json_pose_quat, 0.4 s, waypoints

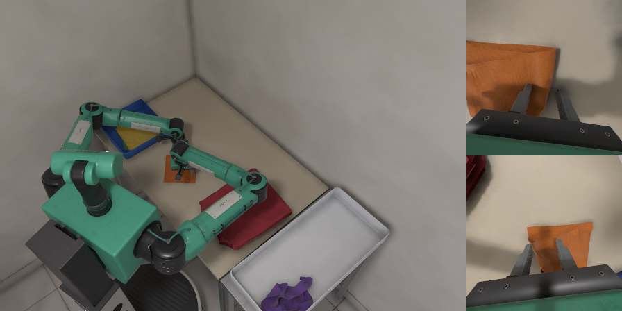R 513 44 74, 14 9 -99, -57 82 -1, 43. L 611 155 13, -3 -2 -100, 89 45 -4, 45. Base. Camera -252 -698 1543, 52 33 -79, 53 -85 0
{"right": {"position": [0.513, 0.044, 0.074], "rotation": [0.080, -0.300, 0.950, 0.022], "gripper": 0.043}, "left": {"position": [0.611, 0.155, 0.013], "rotation": [0.009, -0.523, -0.852, 0.017], "gripper": 0.045}, "base": [0.000, 0.000, 0.000]}

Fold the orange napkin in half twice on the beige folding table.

{"right": {"position": [0.504, 0.056, 0.076], "rotation": [0.067, -0.290, 0.954, 0.019], "gripper": 0.047}, "left": {"position": [0.610, 0.156, 0.007], "rotation": [0.009, -0.524, -0.852, 0.016]}}
